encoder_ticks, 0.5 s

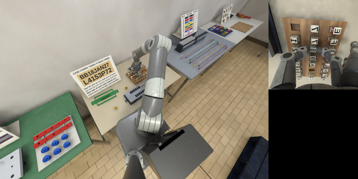R joints 43 58 26 85 -45 51 -26, 625 -265 46, 1 0 -100, 99 13 1, 15, tips 0 -20 175, 30 120 161, 0 18 177, -30 121 160. Torso joints 897. Base. Camera 0 122 871, 46 -26 -85, -50 -87 0
2535,2704,2343,3018,1538,2633,1752,15,0,-20,175,30,120,161,0,18,177,-30,121,160,897,0,0,2048

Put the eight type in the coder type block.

2546,2651,2355,3037,1551,2668,1728,0,0,-12,172,30,105,171,0,5,173,-30,105,171,897,0,0,2048
